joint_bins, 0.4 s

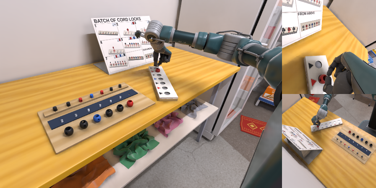R joints 82 51 -78 79 -132 105 -77, 613 -395 49, 0 0 -100, 13 -99 0, 0, tips 18 36 107, 20 52 108, 6 43 70, -10 41 62, -21 40 56. Torso joints 529. Base. Camera 138 249 367, 57 -62 -53, -71 -70 4

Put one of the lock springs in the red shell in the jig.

125 127 127 127 127 126 130 0 128 128 128 128 128 128 128 128 128 128 128 128 128 128 128 128 128 128 128
